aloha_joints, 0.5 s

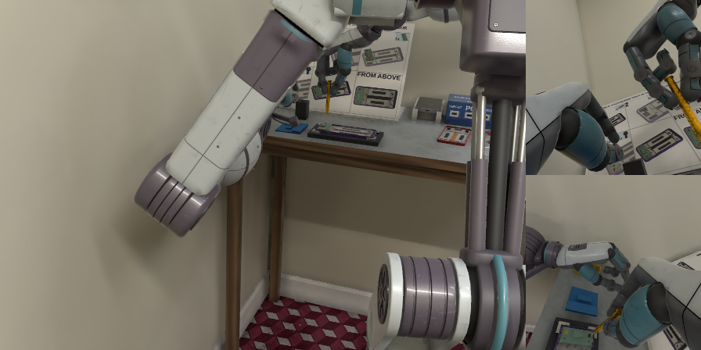R joints 119 14 -109 102 -117 36 -136, 639 246 938, 2 7 -100, 49 87 7, 0, tips 23 46 153, 25 69 155, 9 56 79. L joints 15 34 1 108 23 10 24, 707 349 906, 88 -31 -36, -41 -10 -91, 0, tips 22 -45 154, 25 -71 155, 9 -55 93. Torso joints 462. Base. Camera -817 214 1254, 92 13 -37, 15 -99 3
[0.256, 0.590, 0.011, 1.882, 0.406, 0.180, 0.412, 0.00, 0.022, -0.045, 0.154, 0.025, -0.071, 0.155, 0.009, -0.055, 0.093, 2.085, 0.248, -1.906, 1.778, -2.043, 0.634, -2.381, 0.00, 0.023, 0.046, 0.153, 0.025, 0.069, 0.155, 0.009, 0.056, 0.079, 0.462, 0.000, 0.000, 0.000]

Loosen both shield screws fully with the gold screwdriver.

[0.254, 0.590, 0.009, 1.879, 0.406, 0.182, 0.412, 0.00, 0.022, -0.045, 0.154, 0.024, -0.071, 0.156, 0.009, -0.055, 0.093, 2.127, 0.237, -1.956, 1.736, -1.807, 0.516, -2.665, 0.00, 0.027, 0.064, 0.147, 0.028, 0.052, 0.148, 0.009, 0.055, 0.079, 0.463, 0.000, 0.000, 0.000]
